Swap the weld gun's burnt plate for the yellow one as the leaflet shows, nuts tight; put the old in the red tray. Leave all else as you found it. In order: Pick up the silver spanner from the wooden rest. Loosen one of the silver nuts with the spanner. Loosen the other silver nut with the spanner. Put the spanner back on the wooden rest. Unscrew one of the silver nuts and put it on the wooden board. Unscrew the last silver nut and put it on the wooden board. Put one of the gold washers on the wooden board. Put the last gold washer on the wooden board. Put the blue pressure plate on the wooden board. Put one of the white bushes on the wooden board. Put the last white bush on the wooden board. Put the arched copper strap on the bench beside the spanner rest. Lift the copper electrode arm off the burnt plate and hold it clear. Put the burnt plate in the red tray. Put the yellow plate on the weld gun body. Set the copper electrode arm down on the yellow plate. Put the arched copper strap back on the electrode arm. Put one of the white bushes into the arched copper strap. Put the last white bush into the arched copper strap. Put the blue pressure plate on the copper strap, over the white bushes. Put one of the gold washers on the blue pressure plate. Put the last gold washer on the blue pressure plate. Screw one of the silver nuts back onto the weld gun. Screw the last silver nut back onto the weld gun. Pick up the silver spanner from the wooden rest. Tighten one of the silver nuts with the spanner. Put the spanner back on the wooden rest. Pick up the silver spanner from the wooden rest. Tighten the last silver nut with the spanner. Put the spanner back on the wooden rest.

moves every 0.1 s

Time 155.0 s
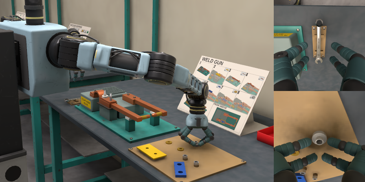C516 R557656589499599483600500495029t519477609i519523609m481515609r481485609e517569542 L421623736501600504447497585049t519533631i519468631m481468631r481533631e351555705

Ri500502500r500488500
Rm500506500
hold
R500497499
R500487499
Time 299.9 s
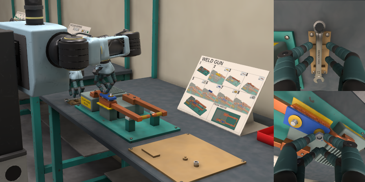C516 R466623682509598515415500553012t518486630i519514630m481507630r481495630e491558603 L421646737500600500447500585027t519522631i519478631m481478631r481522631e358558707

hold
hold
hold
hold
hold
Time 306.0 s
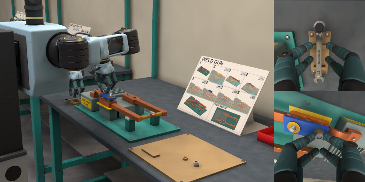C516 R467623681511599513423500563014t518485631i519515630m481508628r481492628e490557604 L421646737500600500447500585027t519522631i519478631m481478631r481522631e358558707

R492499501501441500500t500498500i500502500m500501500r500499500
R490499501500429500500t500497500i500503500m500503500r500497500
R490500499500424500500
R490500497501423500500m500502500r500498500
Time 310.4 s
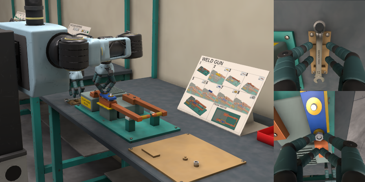C516 R462623682494598517405500470013t518485630i519515630m481507628r481493627e493560601 L421646737500600500447500585027t519522631i519478631m481478631r481522631e358558707

R510499498500578500500
R510499496500578500500
R508499495500564500500
R505499496500541500500
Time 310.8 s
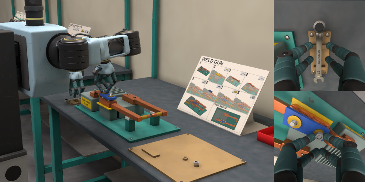C516 R466623682509598515415500553013t518485630i519515630m481507628r481493627e491558603 L421646737500600500447500585027t519522631i519478631m481478631r481522631e358559707

hold
hold
R500499498t500504499i500492497m500501500r500499500
Rt500502500i500495499m500504502r500496502
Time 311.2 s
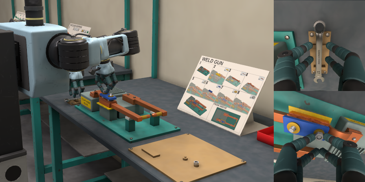C516 R467623681511598513425500566013t518485630i519515630m481507628r481493627e490557604 L421646737500600500447500585027t519522631i519478631m481478631r481522631e358559707

R499499499500496500500t500501500i500496499m500503501r500497501
R497499500500475500500i500499500m500499500r500501500
R494499501500451500500t500500499i500501499m500499499r500501499
R491499501501433500500t500498499i500502499m500500499r500500499
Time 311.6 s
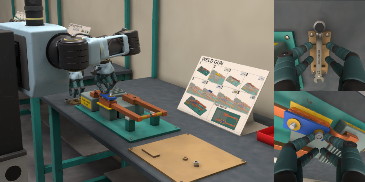C516 R466623682508599515412500547015t518484630i519516631m481508628r481492628e491558603 L421646737500600500447500585027t519522631i519478631m481478631r481522631e358559707

R490499500501425500500i500502500
R490499498501423500500t500499500i500501500
R490500496501422500500
R491500493500422500500
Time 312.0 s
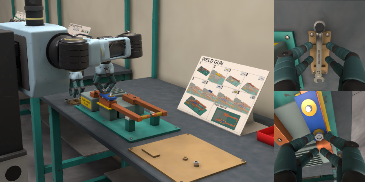C516 R462623682494598516407500464019t518482630i519517630m481509628r481491627e493560601 L421646737500600500447500585027t519522631i519478631m481478631r481522631e358559707

R492499492500422500500m500505501r500496501
R493499490501422500500i500501500m500507502r500493502
R495499489501422500500t500499501m500508503r500492503
R497500488501422500500
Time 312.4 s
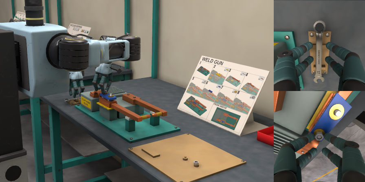C516 R460623679483598505470500405019t518482630i519518631m481514629r481486629e491563603 L421646737500600500447500585027t519522631i519478631m481478631r481522631e358559707

R500500488500422500500
R502500489500422500500r500498501
R504499489501422500500m500501500
R506499490501422500500m500501500
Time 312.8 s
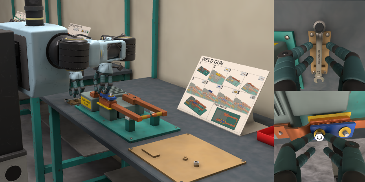C516 R460623676485598490555500417021t518482631i519518631m481517631r481482631e486563606 L421646737500600500447500585027t519522631i519478631m481478631r481522631e358559707

R508499491501422500500r500499500
R510499494500422499500
R510499496500422499500m500501500
R510499499500422499500
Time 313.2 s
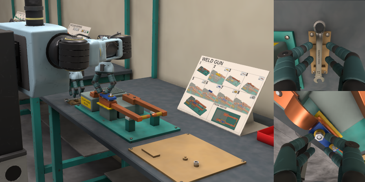C516 R463623674498599483600500491021t518482631i519518631m481518631r481482631e483562608 L421646737500600500447500585027t519522631i519478631m481478631r481522631e358559707

R509499501500422500500
R509499503500422500500
R508499504500422500500t500504500i500496500m500496500r500504500
R507500506500422499500t500502499i500497499m500496499r500504499
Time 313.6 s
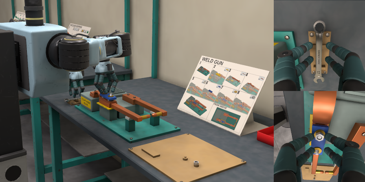C516 R467623675512599488569500572019t518482631i519518631m481518631r481482631e483560608 L421646737500600500447500585027t519522631i519478631m481478631r481522631e358559707

R504500506500431499500t500503500i500497500m500496500r500503500
R501499502500472500500t500502499i500497499m500497499r500503499
R499499496500520500500t500505499i500492498m500493498r500507498
R496499492500556501500t500508497i500488496m500490496r500510496
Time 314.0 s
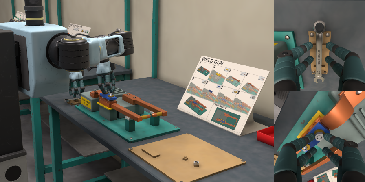C516 R468623676516599494532500595016t518484631i519516630m481514630r481487630e484559607 L421646737500600500447500585027t519522631i519478631m481478631r481522631e358559707

R494500490500572500500
R492499491500577500500t500509497i500488496m500493497r500507497
R491499493500577500500r500504499
R490499495500578500500
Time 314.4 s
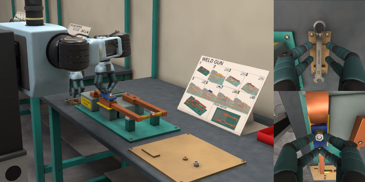C516 R465623674507599484592500539013t518485630i519515631m481507627r481493627e482561609 L421646737500600500447500585027t519522631i519478631m481478631r481522631e358559707

R489499497500578500500m500497499
R490499500500578500500
R490499502500578500500
R491499504500578501500t501507498m500498499r500502499
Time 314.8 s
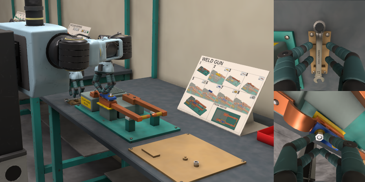C516 R462623674492599485588500453013t518486630i519515631m481507628r481494628e484562608 L421646737500600500447500585027t519522631i519478631m481478631r481522631e358559707

R493499505500578501500t501506498i500489496
R495499507500578501500i500490496m500499500r500501500
R497500508500578501500t500505498r500501500
R499499508500578501500t500504499i500493497m500501501r500498501
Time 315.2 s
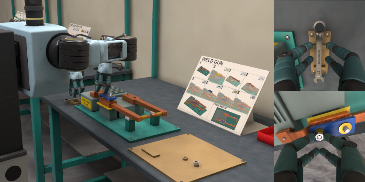C516 R460623677483599497519500402013t519486630i519515631m481507628r481493628e489563604 L421646737500600500447500585027t519522631i519478631m481478631r481522631e358559707

R501499508500578501500
R503499508500578501500
R505499507500578501500t500504499i500494498m500502500r500498500
R507499505500578501500
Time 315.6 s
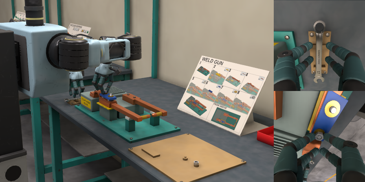C516 R460623681487598512435500424014t519485631i519515630m481508629r481492629e492561602 L421646737500600500447500585027t519522631i519478631m481478631r481522631e358559707

R509499503500578501500
R509499501499578501500t500505498i500492497m500499499r500501499
R510499499500578501500t500506498i501491497m500497499r500503499
R510499497500578500500t500508497i501489496m500495498r500505498e491497507 Le502499501
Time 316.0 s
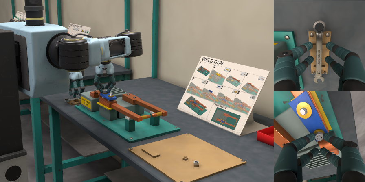C516 R464623682500598517400500502014t519485631i519515630m481509628r481491628e492558602 L421646737500600500447500585027t519522631i519478631m481478631r481522631e358559707

R509499495500574500500i501488495m500495498r500505498
R506499495500553500500i501488496m500496499r500504499
R503499497500529500500i501489496m500498500r500502500
R501499498500511500500t500506498i501490497m500499500
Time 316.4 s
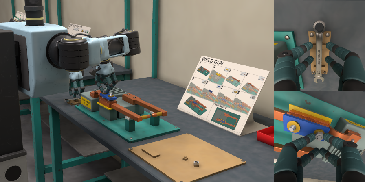C516 R467623681511598514423500564013t519485631i519515631m481507628r481493628e490558603 L421646737500600500447500585027t519522631i519478631m481478631r481522631e358558707

Ri501491497r500501500
Rt500505498i501492497m500501500r500499500
Rt500504499i501493498
R498499499500487500500t500502499i501496499
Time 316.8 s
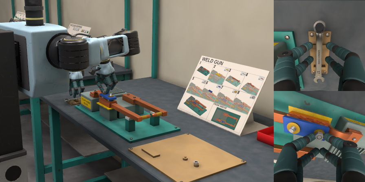C516 R467623681511599513425500566014t519485631i519515631m481508628r481492628e490558604 L421646737500600500447500585027t519522631i519478631m481478631r481522631e358558707

R495499501500463500500t500501500i500499500m500499500r500501500
R492499501500441500500t500498500i500502500m500501500r500499500
R490499501501428500500t500497500i500504500m500503500r500497500
R490499499501424500500
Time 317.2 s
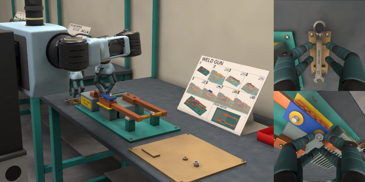C516 R464623682503599517402500518018t519483631i519517631m481509628r481492628e492559602 L421646737500600500447500585027t519522631i519478631m481478631r481522631e358558707

R490500497501422500500
R491500495501422500500i500500499
R491499493501422500500i500499500m500503501r500496501
R493499491501422500500i500499500m500505502r500494502
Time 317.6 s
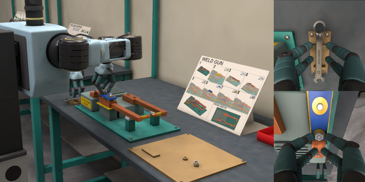C516 R461623681488598513424500435020t519482631i519518631m481511628r481489628e493562602 L421646737500600500447500585027t519522631i519478631m481478631r481522631e358558707

R494499489501422500500i500500501m500506502r500494502
R496500488501422500500m500505502r500495502
R498500488501422500500m500504501
R501499488501422500500r500498501
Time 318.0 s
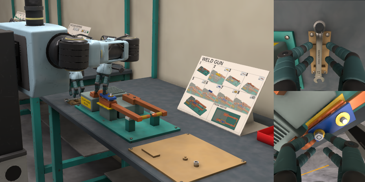C516 R459624678482598500503500400020t519482631i519518631m481517630r481483631e490563604 L421646737500600500447500585027t519522631i519478631m481478631r481522631e358558707

R503499489500422500500
R505499490500422499500r500499500
R507499491501422499500r500499500
R509499493501422500500
